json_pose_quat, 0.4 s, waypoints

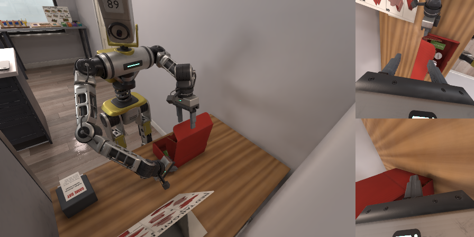R 540 -90 851, 11 76 -64, -10 -63 -77, 0. L 537 -43 1129, 24 -3 -97, -96 14 -24, 70. Base. Camera 855 -488 1567, -50 61 -61, 73 68 8
{"right": {"position": [0.540, -0.090, 0.851], "rotation": [0.422, -0.904, 0.067, -0.029], "gripper": 0.000}, "left": {"position": [0.537, -0.043, 1.129], "rotation": [0.080, -0.651, 0.749, -0.091], "gripper": 0.070}, "base": [0.000, 0.000, 0.000]}

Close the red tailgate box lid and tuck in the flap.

{"right": {"position": [0.540, -0.091, 0.852]}, "left": {"position": [0.558, -0.045, 1.123], "rotation": [0.043, -0.654, 0.753, -0.051]}}
